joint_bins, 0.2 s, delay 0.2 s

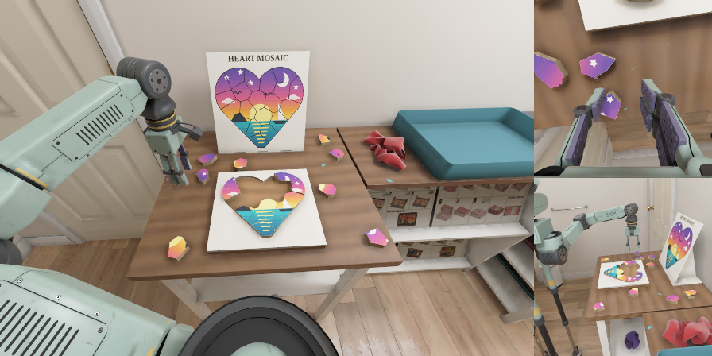R joints -76 103 77 102 74 100 71, 669 186 916, -1 0 -100, -99 17 1, 48. Torso joints 586. Base. Head -5 46. Camera 236 -7 1316, 69 -6 -72, -9 -100 0

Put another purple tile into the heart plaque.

130 128 134 122 129 124 147 102 127 128 128 128 128 128
